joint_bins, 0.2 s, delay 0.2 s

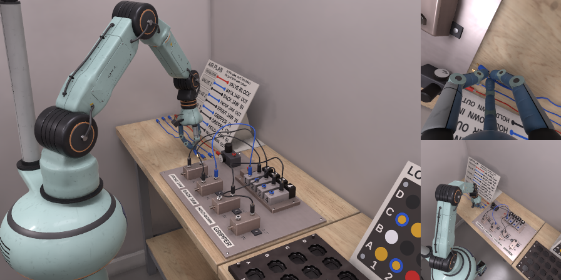R joints -21 41 97 -11 42 -51, 487 165 50, -2 -11 -99, 16 98 -11, 6, tips 0 -14 146, 7 4 148, -11 4 147. Torso joints 318. Camera -279 -1015 755, 53 73 -44, 81 -59 -2

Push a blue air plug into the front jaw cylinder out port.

130 123 131 133 128 127 6 128 128 128 128 128 128 128 128 128 128
